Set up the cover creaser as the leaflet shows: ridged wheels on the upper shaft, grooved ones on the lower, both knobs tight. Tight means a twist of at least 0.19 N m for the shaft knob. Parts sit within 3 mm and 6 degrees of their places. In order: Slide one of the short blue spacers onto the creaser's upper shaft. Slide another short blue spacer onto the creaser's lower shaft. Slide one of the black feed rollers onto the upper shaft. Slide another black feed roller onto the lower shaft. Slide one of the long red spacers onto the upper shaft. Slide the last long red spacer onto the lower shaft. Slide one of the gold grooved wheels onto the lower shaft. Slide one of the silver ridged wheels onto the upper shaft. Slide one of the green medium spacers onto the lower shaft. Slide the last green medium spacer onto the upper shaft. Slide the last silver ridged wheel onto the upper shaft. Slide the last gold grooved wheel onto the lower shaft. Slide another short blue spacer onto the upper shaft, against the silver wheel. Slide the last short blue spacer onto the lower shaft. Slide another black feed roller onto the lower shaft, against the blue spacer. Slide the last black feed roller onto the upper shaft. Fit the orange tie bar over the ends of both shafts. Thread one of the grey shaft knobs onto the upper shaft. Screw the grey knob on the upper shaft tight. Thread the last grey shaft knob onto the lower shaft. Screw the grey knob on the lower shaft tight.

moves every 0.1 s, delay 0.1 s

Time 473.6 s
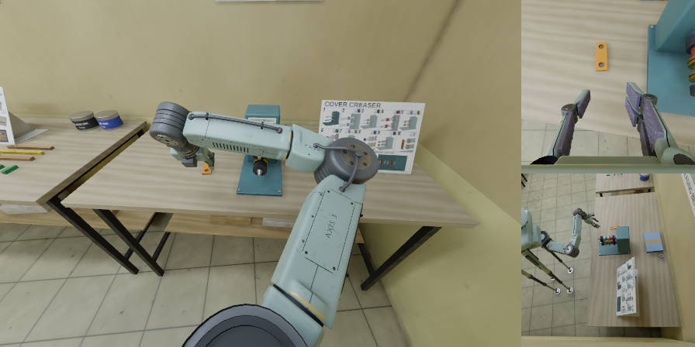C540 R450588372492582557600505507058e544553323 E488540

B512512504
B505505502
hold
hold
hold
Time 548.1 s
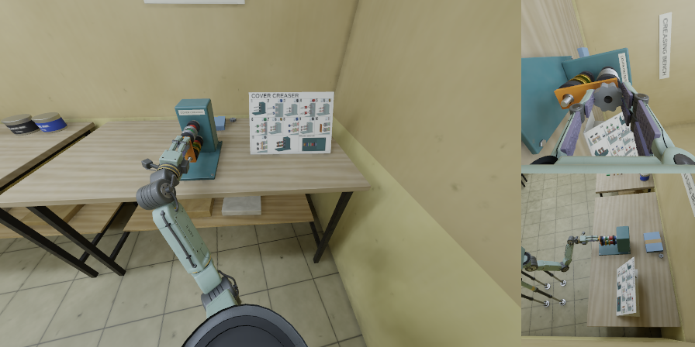C540 R429583393493501600542409503042e471654291 E488540

R500500500498500522500
hold
R500500499500500501500
hold
hold
R500500500500500500522
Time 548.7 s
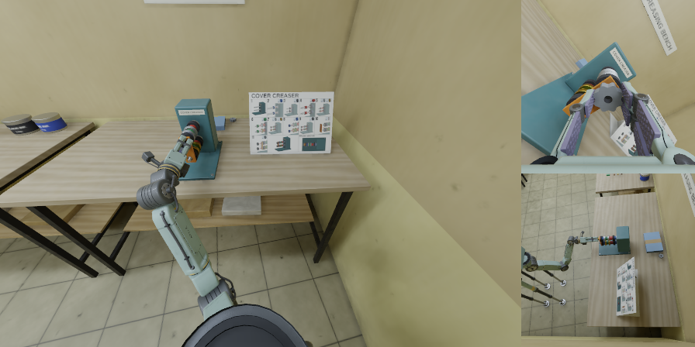C540 R429583393493501600559419504042e470654290 E488540

hold
hold
hold
hold
hold
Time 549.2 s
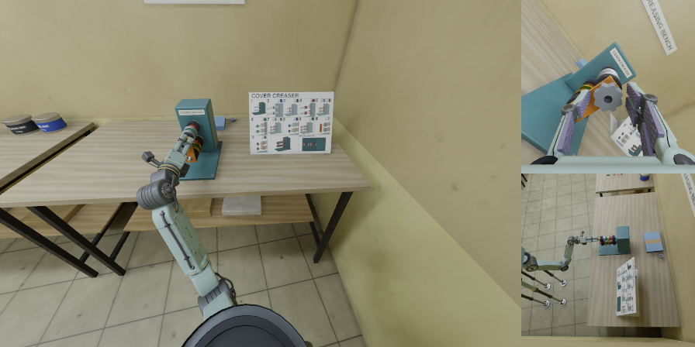C540 R429583393493501600559419504064e470654290 E488540

hold
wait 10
R500499500500500496500
R500498500501500485500
R500499500502500474500
R500500500502500468500
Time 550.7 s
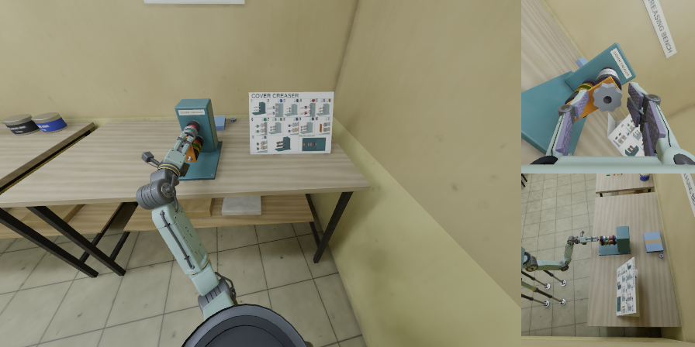C540 R429583393493501600547412504064e470654291 E488540

R500501500502500467500
R500500500502500467500
R500500500502500467500
R500500500502500468500
R500501500502500468500
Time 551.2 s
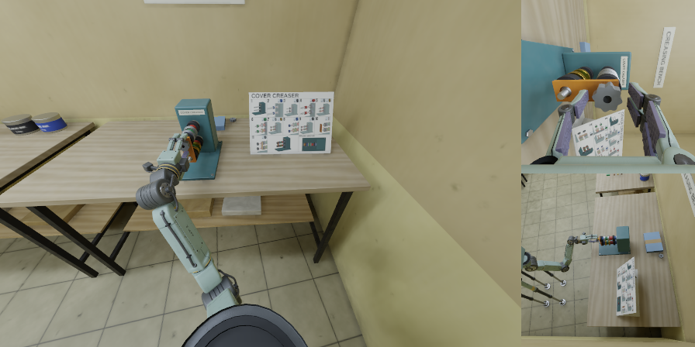C540 R429583393494500600485401499064e473654293 E488540

R500501500501500468500
R500500500501500467500
R500500500502500467500
R501500501502500467500
R500501500502500468500
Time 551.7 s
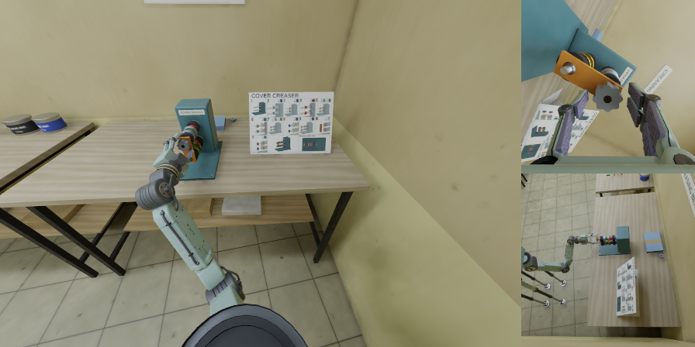C540 R429583393494501600433426497064e476653295 E488540

R500500500502500468500
R499500500502500467500
R500500500502500468500
R500500500502500468500
R500500500502500468500
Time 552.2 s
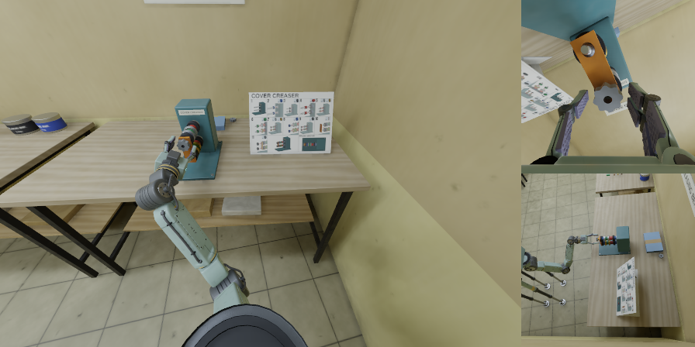C540 R429584393495500600405470495064e479653297 E488540

R499500500502500468500
R500500500501500468500
R500500500501500468500
R500499500502500467500
R500500500502500468500
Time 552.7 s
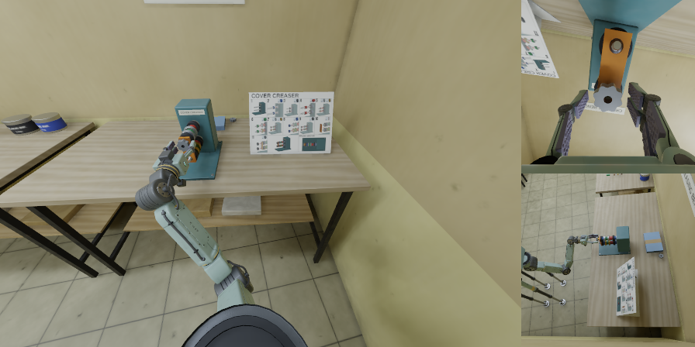C540 R429583393495500600404526495064e482652300 E488540

R500500500502500468500
R500500500502500467500
R501499500502500467500
R501500500501500471500
R500500500501500483500
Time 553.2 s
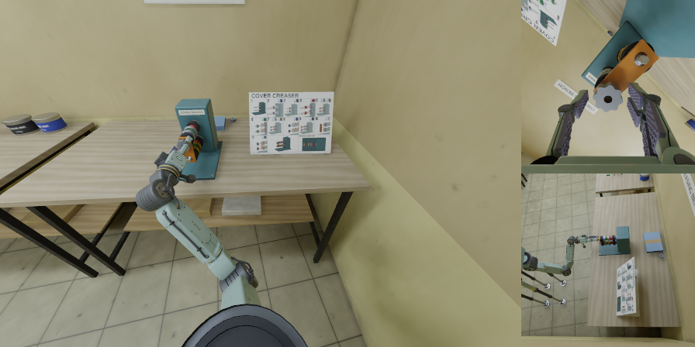C540 R429583393495499600434575497064e485651302 E488540

hold
hold
hold
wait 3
R500500500500500500460
R500500500500500500460
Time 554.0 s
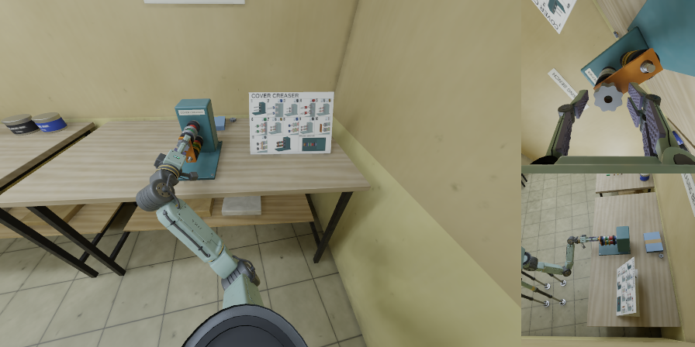C540 R429583393495499600441581498064e486651303 E488540

R500500500500500500460
R500500500500500500460
R500500500500500500460
R500500500500500500460
R500500500500500500490
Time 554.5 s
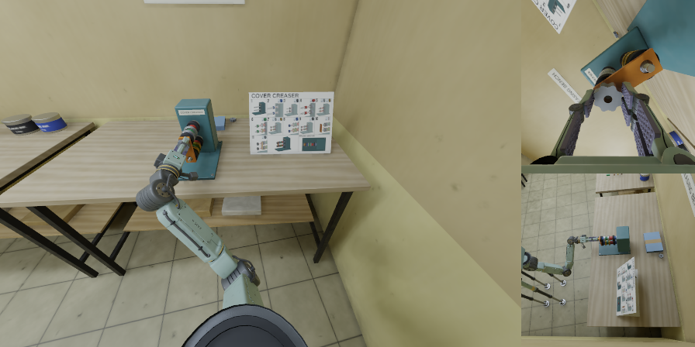C540 R429583393495499600441581497043e486651303 E488540

R500500500500500500490
R500500500500500500490
hold
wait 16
R500500500499500504500
R500500500499500516500
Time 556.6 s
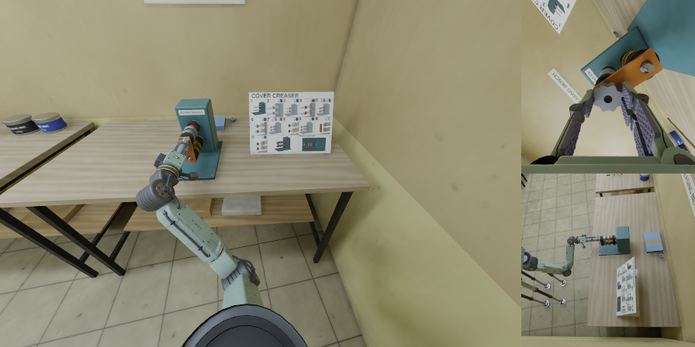C540 R429583393495499600438578497042e486651303 E488540

R500500500498500529500
R500500500498500535500
R500500500498500535500
R500500500498500534500
R500500500498500535500
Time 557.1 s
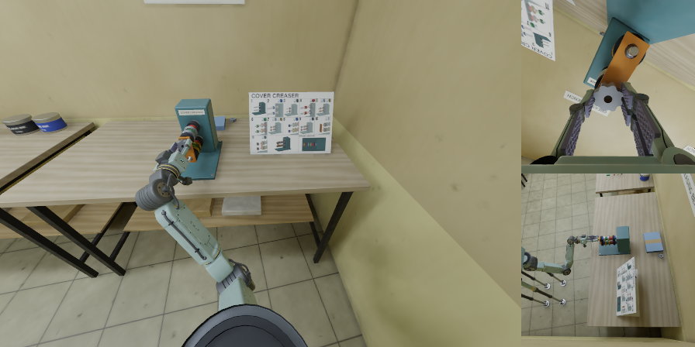C540 R429583393495500600404529495042e481652299 E488540

R500500500498500536500
R500500500498500535500
R500500500498500534500
R500500500498500534500
R500500500498500535500
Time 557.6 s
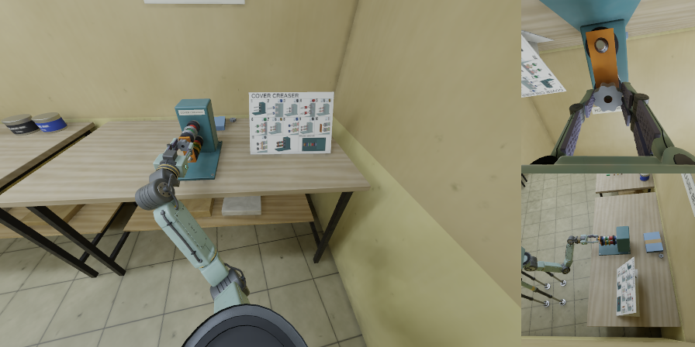C540 R429583393495501600404473495042e477653296 E488540

R500500500498500535500
R500500500498500535500
R500500500498500535500
R500500500499500531500
R500500500500500518500
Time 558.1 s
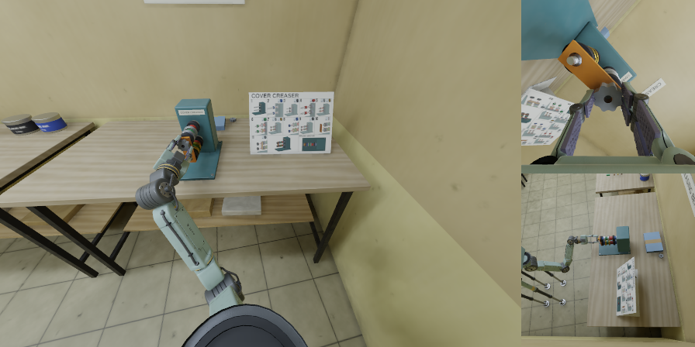C540 R429583393494501600439421497042e474654294 E488540

R500500500500500506500
hold
hold
R500500500500500500522e494501494
hold
hold
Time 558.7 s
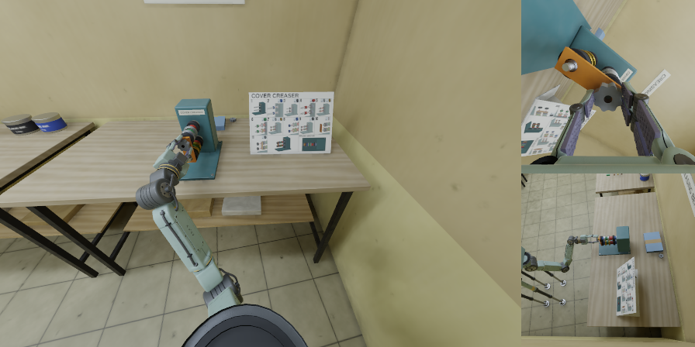C540 R429583393494501600441420497047e472654292 E488540

hold
hold
hold
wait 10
R500501500
R500502500
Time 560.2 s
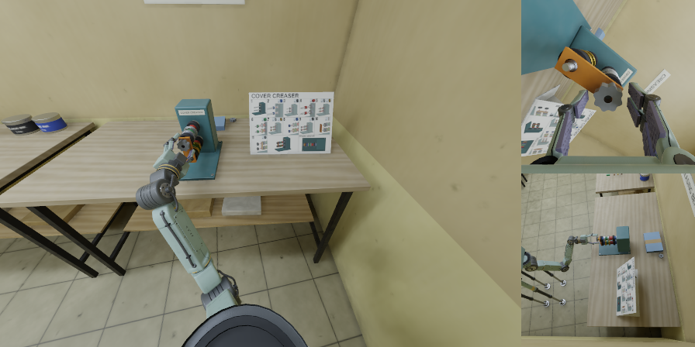C540 R429583393494501600440420497064e472654292 E488540

hold
hold
hold
R500500500500500500460
R500500500500500500460
R500500500500500500460
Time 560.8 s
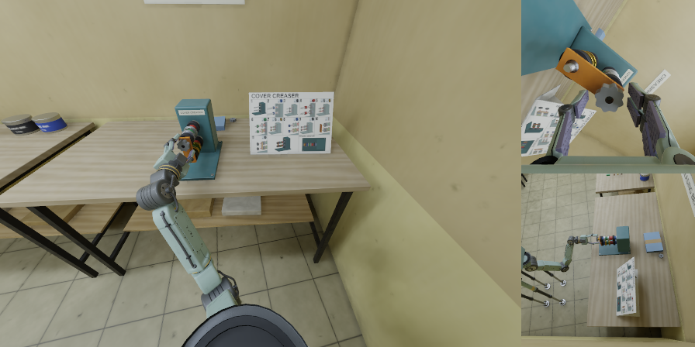C540 R429584393494501600440420497056e472654291 E488540

R500500500500500500460
R500500500500500500460
R501500500500500500460
R501501500500500500490
R501501500500500500490
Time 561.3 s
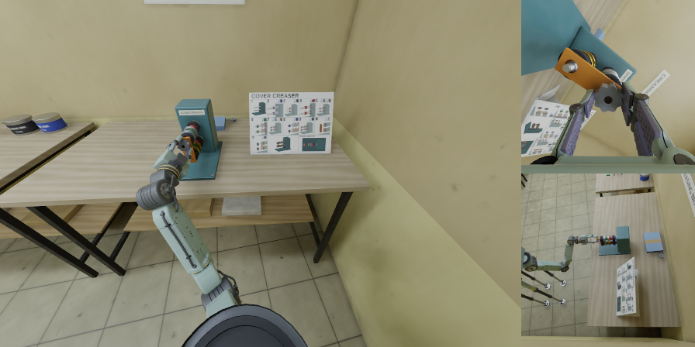C540 R429584393494501600441420497042e472654292 E488540

R500500500500500500490
hold
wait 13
R500500500500500502500
R500500500500501508500
R500500500499501513500
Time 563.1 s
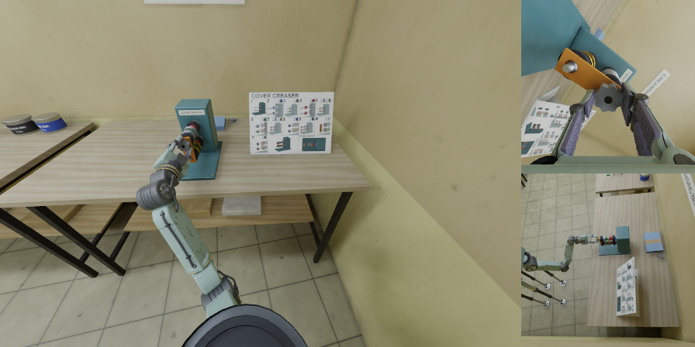C540 R429584393494501600444417497042e472654291 E488540

R501500500499500516500
R501500501499500517500
R501500500499500516500
R500500501499500516500
R500500500499501516500
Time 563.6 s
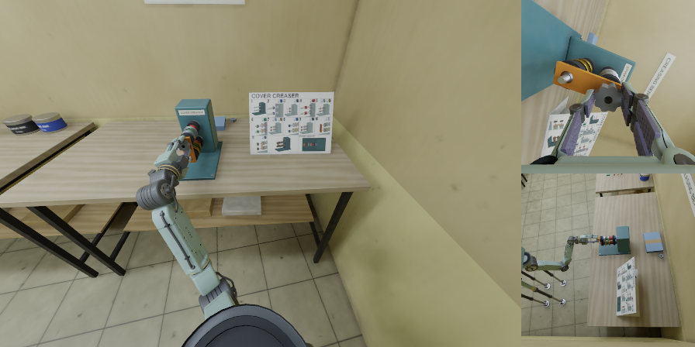C540 R429584393494501600472404499042e470654290 E488540

R500500501499501516500
R500500500499500516500
R500500500499500517500
R501500500499500516500
R500500500499500516500
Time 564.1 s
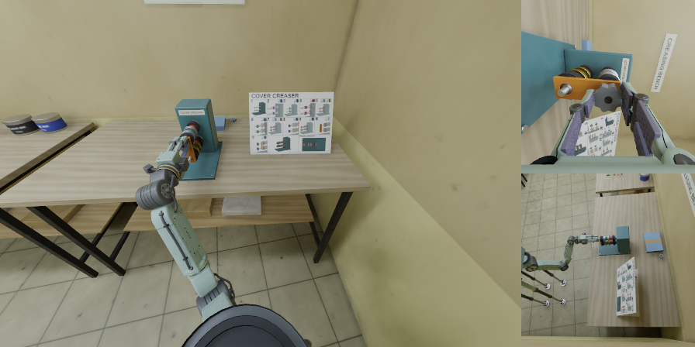C540 R429584393494501600498400501042e469654289 E488540

R500500500499501516500
R500500500499500516500
R500500500499500516500
R500500500499501517500
R500500500499500516500
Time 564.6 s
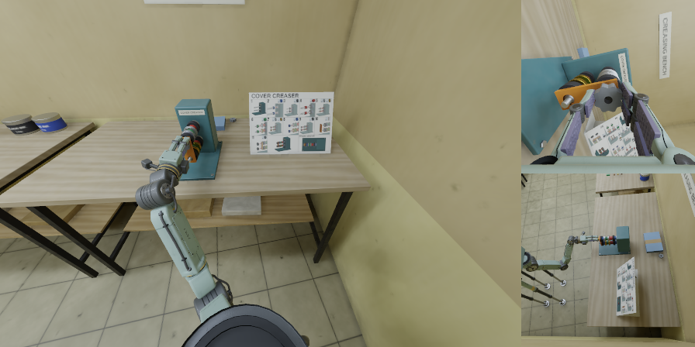C540 R429584393494501600527404502042e467654288 E488540

R501500500499500514500
R500500500500500509500
hold
hold
hold
R501500500499501512500
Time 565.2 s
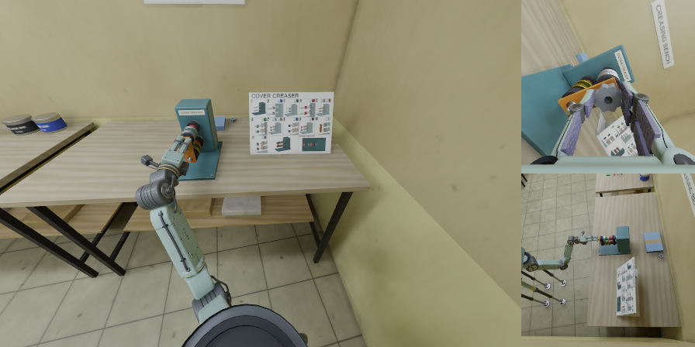C540 R429583393494501600540408503042e466654287 E488540

R501500500498501528500
R501500500498501539500
R500500500498501535500
R500500500499501528500
R500500500499501523500
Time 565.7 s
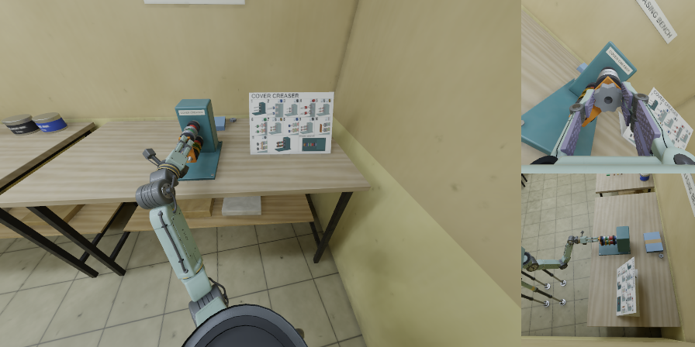C540 R429583393494501600581441506042e464654285 E488540

R500500500499501522500
R500500500499501522500
R500499501499501521500
R500500500499501519500
R500500500499501515500
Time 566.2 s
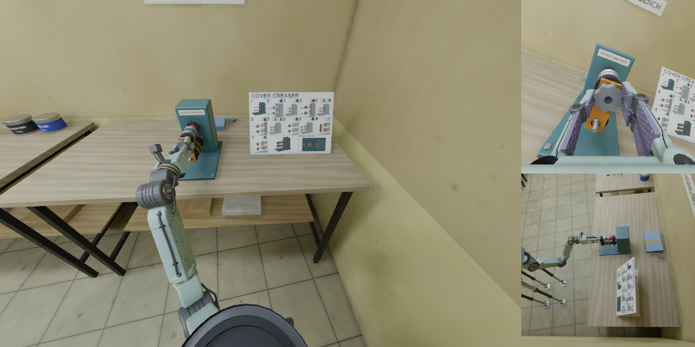C540 R429583393493501600596473507042e451652276 E488540

R500500500499501513500
R501500501499501513500
R501500501499501513500
R501500501499501513500
R501500501499501513500
